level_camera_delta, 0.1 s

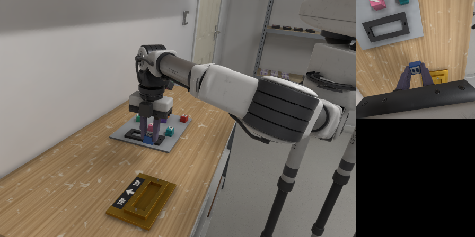R -51 371 655, 0 100 1, 95 0 -30, 25. Camera 463, 4 43 90, 100 -9 0

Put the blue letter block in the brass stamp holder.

R509503454499504500494
